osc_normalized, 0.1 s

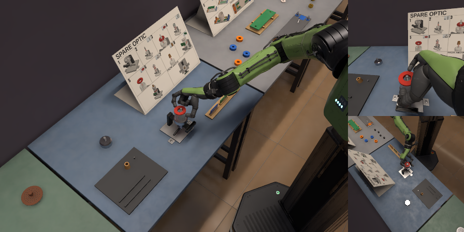R 453 -377 143, 57 24 -79, 39 -92 0, 33, tips 16 14 110, 16 80 111, 6 44 67, -10 41 59. Base. Camera 751 362 1157, -21 -57 -79, -94 35 0

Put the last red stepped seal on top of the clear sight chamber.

[0.072, 0.031, 0.040, -0.001, -0.002, -0.014, 0.22, -0.004, -0.006, 0.005, 0.000, 0.000, 0.000, 0.000, 0.000, 0.007, 0.000, -0.003, 0.010, 0.000, 0.000, 0.000]
